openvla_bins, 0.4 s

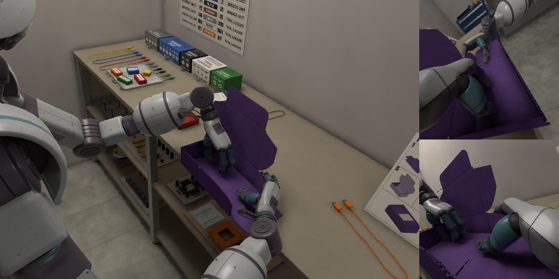R 142 164 1224, -40 -10 91, 73 -64 25, 62, tips 37 22 153, 29 106 155, 6 103 155. L 24 90 1317, -5 82 58, -66 -46 59, 50, tips 21 -22 153, 30 -91 154, 6 -93 154. Base. Camera 1697, 6 -82 -57

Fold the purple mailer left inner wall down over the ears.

145 124 109 88 122 157 152 128 128 128 128 129 128 128 128 128 128 128 128 128 128 128 110 128 128 128 128 126 128 127 128 129 128 128 128
